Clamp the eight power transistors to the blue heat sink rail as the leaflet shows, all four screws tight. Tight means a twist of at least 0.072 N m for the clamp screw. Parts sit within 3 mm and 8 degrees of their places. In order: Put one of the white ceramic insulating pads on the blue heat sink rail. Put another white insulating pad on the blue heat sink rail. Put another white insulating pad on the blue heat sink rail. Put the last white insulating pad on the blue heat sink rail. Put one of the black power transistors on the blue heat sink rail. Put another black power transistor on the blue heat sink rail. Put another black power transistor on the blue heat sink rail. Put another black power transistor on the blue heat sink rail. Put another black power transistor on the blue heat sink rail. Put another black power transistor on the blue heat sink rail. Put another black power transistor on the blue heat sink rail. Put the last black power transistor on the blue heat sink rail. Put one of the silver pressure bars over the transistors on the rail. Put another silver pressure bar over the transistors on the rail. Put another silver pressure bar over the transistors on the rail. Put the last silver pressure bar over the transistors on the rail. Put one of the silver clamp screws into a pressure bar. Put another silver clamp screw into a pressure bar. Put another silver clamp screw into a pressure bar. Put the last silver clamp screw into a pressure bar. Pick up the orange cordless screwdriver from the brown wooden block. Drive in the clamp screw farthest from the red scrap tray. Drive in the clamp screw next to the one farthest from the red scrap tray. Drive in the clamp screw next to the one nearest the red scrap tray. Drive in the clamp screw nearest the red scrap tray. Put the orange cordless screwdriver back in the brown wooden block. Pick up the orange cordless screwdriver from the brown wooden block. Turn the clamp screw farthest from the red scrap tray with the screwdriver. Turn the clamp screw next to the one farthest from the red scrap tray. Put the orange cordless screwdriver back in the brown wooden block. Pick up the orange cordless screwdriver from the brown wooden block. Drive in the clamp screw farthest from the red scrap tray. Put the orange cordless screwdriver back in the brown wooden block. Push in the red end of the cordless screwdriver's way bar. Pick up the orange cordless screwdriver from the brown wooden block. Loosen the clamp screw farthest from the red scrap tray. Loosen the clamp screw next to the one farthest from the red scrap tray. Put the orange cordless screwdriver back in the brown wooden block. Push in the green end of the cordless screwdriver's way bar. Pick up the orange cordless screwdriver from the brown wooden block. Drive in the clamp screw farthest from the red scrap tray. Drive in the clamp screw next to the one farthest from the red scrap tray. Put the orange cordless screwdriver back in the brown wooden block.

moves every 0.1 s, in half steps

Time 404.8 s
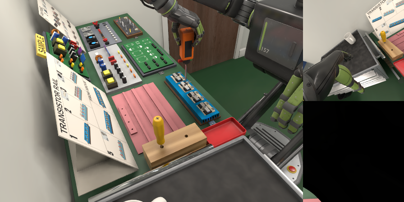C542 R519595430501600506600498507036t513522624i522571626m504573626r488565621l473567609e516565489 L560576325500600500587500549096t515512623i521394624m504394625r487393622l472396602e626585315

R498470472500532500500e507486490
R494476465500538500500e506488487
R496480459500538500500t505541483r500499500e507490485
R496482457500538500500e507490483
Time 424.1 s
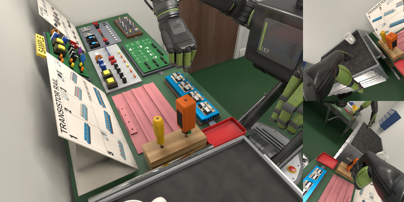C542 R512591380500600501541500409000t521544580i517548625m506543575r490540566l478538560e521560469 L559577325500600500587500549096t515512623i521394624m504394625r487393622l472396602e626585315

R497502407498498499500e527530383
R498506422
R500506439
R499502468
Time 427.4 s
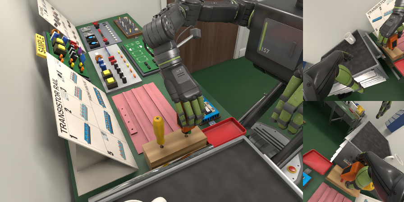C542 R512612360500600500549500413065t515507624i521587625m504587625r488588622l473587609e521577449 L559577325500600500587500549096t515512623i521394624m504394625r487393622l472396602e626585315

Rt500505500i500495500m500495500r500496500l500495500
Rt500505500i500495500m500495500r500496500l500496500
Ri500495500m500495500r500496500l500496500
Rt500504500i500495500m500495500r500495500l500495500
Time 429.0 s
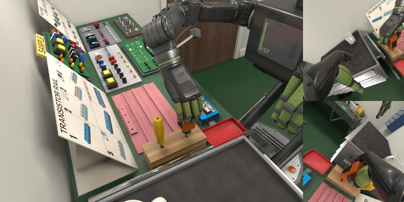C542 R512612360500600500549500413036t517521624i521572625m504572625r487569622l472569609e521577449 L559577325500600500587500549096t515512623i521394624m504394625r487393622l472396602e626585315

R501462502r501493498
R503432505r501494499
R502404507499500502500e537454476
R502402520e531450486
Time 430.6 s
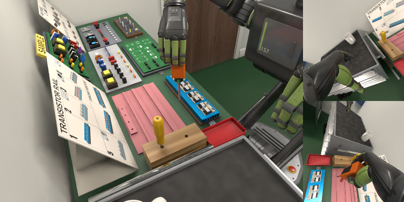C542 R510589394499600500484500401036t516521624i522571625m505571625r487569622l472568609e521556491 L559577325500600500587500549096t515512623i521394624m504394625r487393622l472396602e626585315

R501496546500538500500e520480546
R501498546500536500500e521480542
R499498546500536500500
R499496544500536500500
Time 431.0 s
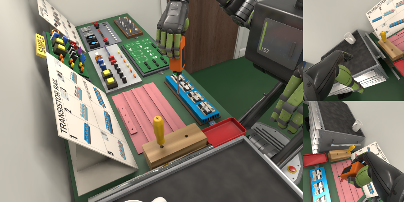C542 R510589404499600499457499410036t516521624i522571625m505571625r488569622l472568609e526552501 L559577325500600500587500549096t515512623i521394624m504394625r487393622l472396602e626585315

R497498543500538500500
R498498541500538500500
R499498544502536499500
R501498544502536501500e527480523
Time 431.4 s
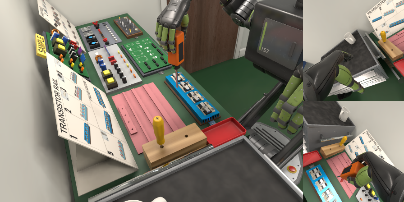C542 R509590413500600500433500426036t516521624i522571625m505571625r488569622l472568609e530549507 L559577325500600500587500549096t515512623i521394624m504394625r487393622l472396602e626585315

R501498544500538500500e527480523
R503500545500538500500e523484522
R501502544500536500500e513496519
R499502544500536500500e504506516
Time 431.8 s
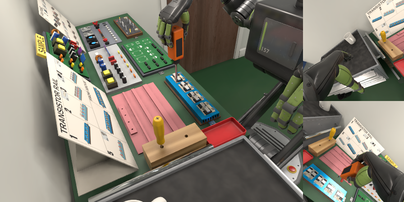C542 R509591422500600499415499447036t516521624i522571625m505571625r488569622l472568609e535546513 L559577325500600500587500549096t515512623i521394624m504394625r487393622l472396602e626585315

R497502543500538500500e502504513
R498502541502538501500e499504510
R499502544502536501500e499506510
R501504544500536500500e501506511
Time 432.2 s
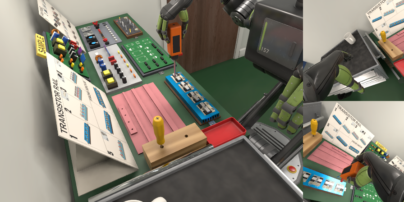C542 R509592432500600499404499474036t516521624i522571625m505571625r488569622l472568609e535548516 L559577325500600500587500549096t515512623i521394624m504394625r487393622l472396602e625585315

R502506542500536500500e494510506
R502508540500536500500e495508503
R503512539502538499500
R505512537502532499500
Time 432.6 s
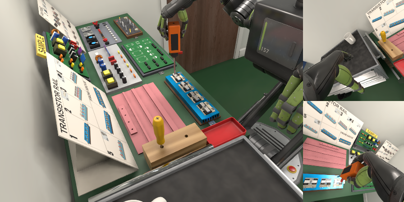C542 R509595440500600500400500501036t516521624i522571625m505571625r488569622l472568609e534549517 L559577325500600500587500549096t515512623i521394624m504394625r487393622l472396602e626585315

R511520541500520500500
R511522541
R507512525500502500500
hold
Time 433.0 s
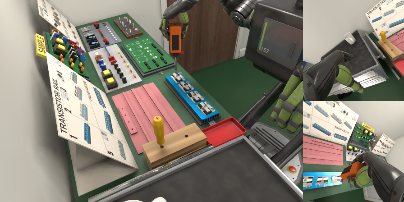C542 R510599447500600499400500508036t515521624i522571625m505571625r488569622l472568609e535552522 L559576325500600500587500549096t515512623i521394624m504394625r487393622l472396602e626585315

hold
hold
hold
R500500500502500499500
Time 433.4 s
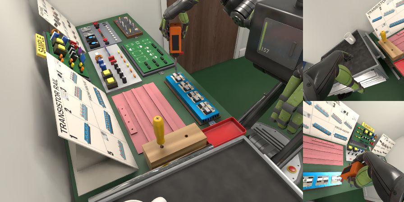C542 R510599446500600500400500508036t515521624i522571625m505571625r488569622l472568609e535552522 L559577325500600500587500549096t515512623i521394624m504394625r487393622l472396602e626585315

R498502499505500497500
R500504500
R502502501
hold
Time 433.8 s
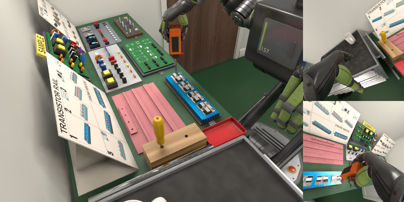C542 R510600446501600502400501508036t515521624i522571625m505571625r488569622l472568609e534551520 L559577325500600500587500549096t515512623i521394624m504394625r487393622l472396602e625585315

hold
R504496501t503541484m499489497
R506498502
R504502501
R502504501
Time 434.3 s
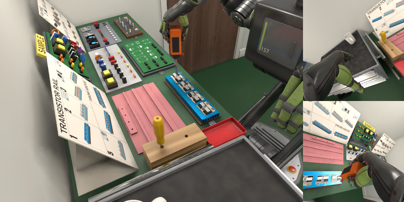C542 R511601446501600502400501508036t516521624i522571625m504572625r487569622l472568609e534552520 L559577325500600500587500549096t515512623i521394624m504394625r487393622l472396602e625585315

R502506501
R504506501500498500500
R503504503500488500500
R503504503500476500500
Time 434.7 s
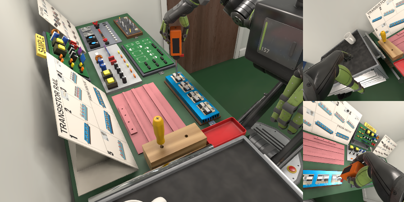C542 R511602446500600501400500502036t516521624i522571625m504571625r487569622l472568609e534553521 L559577325500600500587500549096t515512623i521394624m504394625r487393622l472396602e625585315

R503504503501462498500
R503504503501450498500e502536542
R503502503500438500500
R503500503500432500500
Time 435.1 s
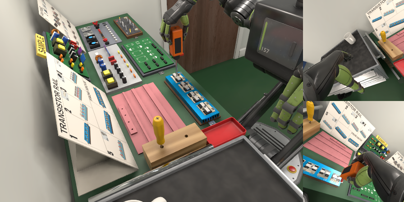C542 R511602446500600502408501462036t516521624i522571625m504571625r487569622l472568609e534560530 L559577325500600500587500549096t515512623i521394624m504394625r487393622l472396602e626585315

R503500503501432498500
R506502502501432498500
R506502502500432500500e505540531
R503502503500432500500
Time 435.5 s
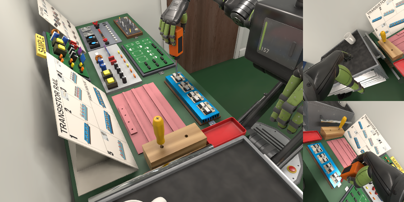C542 R512602446499600502438501421036t517521624i522571625m503571625r487568622l472568609e534571538 L559577325500600500587500549096t515512623i521394624m504394625r487393622l472396602e626585315

R503502503501430498500
R503502503499430498500
R503502505498432499500
R505502506500430500500t499541484
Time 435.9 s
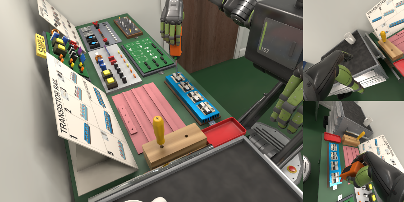C542 R512602447498600501486501401035t518521624i522572625m503571625r487568622l472568609e533577540 L559577325500600500587500549096t515512623i521394624m504394625r487393622l472396602e626585315

R503502505502430499500e486500485
R503502505501430498500
R501502504501430498500
R501502504502430499500
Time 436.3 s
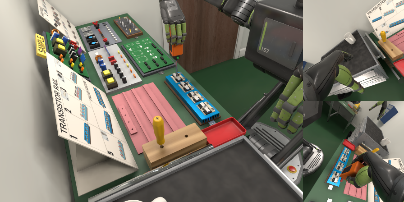C542 R512602448498600500537501407036t517521624i522571625m503571625r487568622l472568609e529577535 L559577325500600500587500549096t515512623i521394624m504394625r487393622l472396602e626585315

R501502502502430501500e474490461
R499502502500430500500
R499502504502430499500
R501502504502430499500e474488448
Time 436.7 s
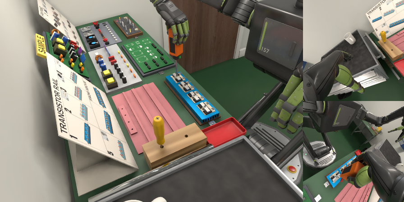C542 R512602448498600499579501439036t515521624i522571625m503571625r487569622l472568609e523575525 L559577325500600500587500549096t515512623i521394624m504394625r487393622l472396602e625585315

R501502504502432499500
R501502504502432501500
R499502504502436501500e482494451
R499502504502446501500
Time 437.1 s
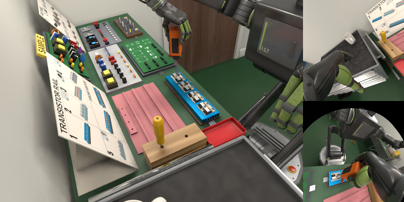C542 R512602449499600499599501483036t514521624i522571625m503572625r487570622l472568609e518573515 L559577325500600500587500549096t515512623i521394624m504394625r487393622l472396602e626585315

R499502502502468501500i498477492m501488496r502493498
hold
hold
hold
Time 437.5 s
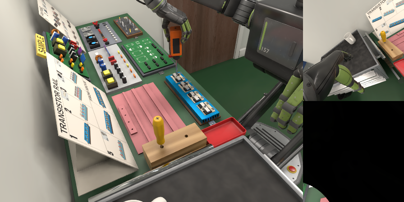C542 R512602449499600498600501493036t512521624i521570625m504572625r488571622l472568609e517573511 L559577325500600500587500549096t515512623i521394624m504394625r487393622l472396602e626585315

hold
hold
R501498502
R501492502t508541484i499479493r501492498
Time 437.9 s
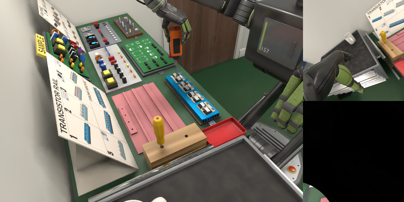C542 R511602449499600499600501493036t510520624i521570625m504572625r488572622l472568609e517573511 L559577325500600500587500549096t515512623i521394624m504394625r487393622l472396602e626585315

R502486501
R504480501500504500500
R504480501500518500500
R506480500499538502500i500478493r500494498e513494527
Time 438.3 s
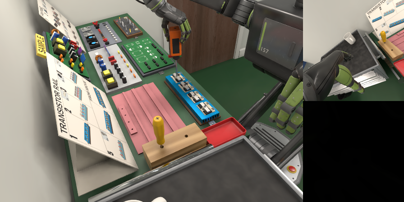C542 R511602449500600500599500484036t511520624i521570625m504572625r488572622l472568609e517573512 L559577325500600500587500549096t515512623i521394624m504394625r487393622l472396602e626585315

R507480498499560502500e520492544
R507480498498576501500e525498556
R507480498498584501500e530502561
R507478496499584502500e532504560
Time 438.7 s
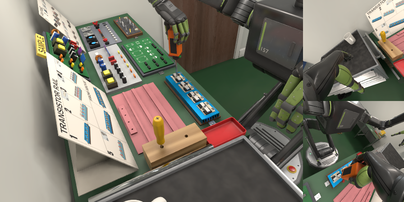C542 R512602448499600501575501434036t508521624i522569625m505573626r488573622l472568609e522574523 L559577325500600500587500549096t515512623i521394624m504394625r487393622l472396602e626585315

R506478494499584502500e533504556
R504478493499586504500e533502550
R502478494499586504500e532502545
R500478494499586504500r500494498e530500538
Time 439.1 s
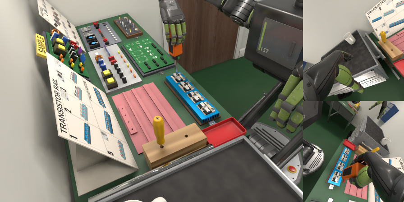C542 R512602448500600502523502403035t506521624i523569625m505574626r488574622l472568609e529575535 L559576325500600500587500549096t515512623i521394624m504394625r487393622l472396602e626585315

R500478494499586504500e527494529
R499478496499586504500e523488520
R499478496499586504500e518480510
R499480496501588502500e511470497
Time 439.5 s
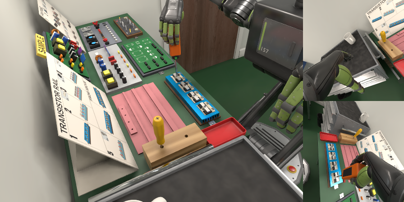C542 R512602447500600501455501411035t503521623i523568625m506575626r487573621l472568609e535574540 L559577325500600500587500549096t515512623i521394624m504394625r487393622l472396602e626585315

R497480495501588502500e507456485
R497480495501586502500e504446474
R499482498503588503500e495444461
R498484499503588503500
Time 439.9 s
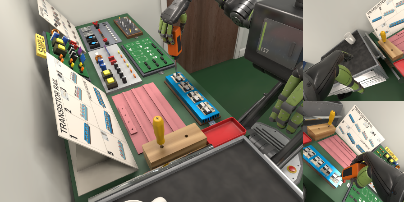C542 R511602446501600501415501448035t503522623i523568625m506575626r487572621l472568609e534567536 L559577325500600500587500549096t515512623i521394624m504394625r487393622l472396602e626585315

R498484499501586502500
R498486499502582501500
R500486500502570501500
R499486502502552501500
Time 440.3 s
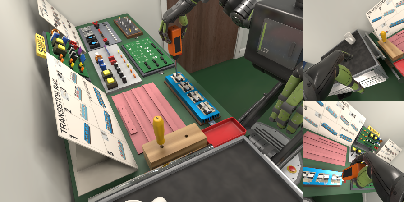C542 R510602446501600501400501498034t500522622i523567625m506575626r487573621l472568609e533556524 L559577325500600500587500549096t515512623i521394624m504394625r487393622l472396602e626585315

R501486502502530501500t517540485
hold
hold
hold
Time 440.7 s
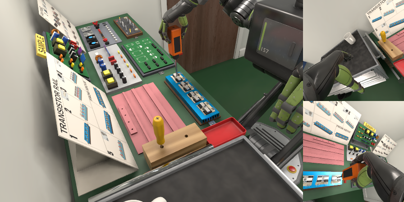C542 R510602446500600501400500506034t499522622i523567625m506575626r487572621l472568609e533553521 L559577325500600500587500549096t515512623i521394624m504394625r487393622l472396602e626585315

R501488502
R501488504502504499500
hold
hold
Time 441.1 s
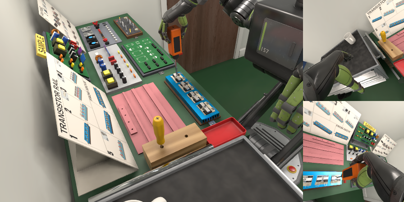C542 R510602446501600501400501506034t499522622i523567625m506575626r487572621l472568609e533554521 L559577325500600500587500549096t515512623i521394624m504394625r487393622l472396602e626585315

hold
R504488501502502501500
R504488501502492501500e505496504
R502488501502478499500e504506516
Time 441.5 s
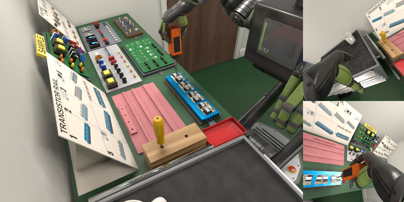C542 R510602446500600501400500500034t501522623i523568625m506575626r487572621l472568609e533554522 L559577325500600500587500549096t515512623i521394624m504394625r487393622l472396602e626585315

R504488499501464498500e502520528
R504488499500452500500
R508498500502440499500t510539485r501497500
R508502502501434498500
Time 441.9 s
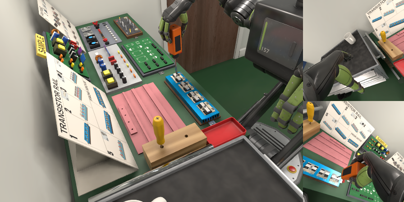C542 R511600446500600502408501462036t507522623i523570625m505575626r486570621l472568609e533561530 L559577325500600500587500549096t515512623i521394624m504394625r487393622l472396602e626585315

R506500502501432498500t507539485i497477492
R506498502500432500500e504544535
R508496502498432499500t506539485r502496500
R508494502498432499500
